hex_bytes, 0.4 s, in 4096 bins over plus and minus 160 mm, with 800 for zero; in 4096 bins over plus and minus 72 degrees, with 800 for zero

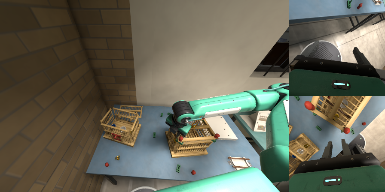R 172 513 284, 7 99 10, 72 2 -69, 30. L -26 723 -27, 60 69 41, 75 -32 -57, 110. Base. Head -10 40. Camera 811, 0 65 76, 100 0 0

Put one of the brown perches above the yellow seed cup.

C51B887B97FD7C98F6C8C801803803800800800000800800800800800
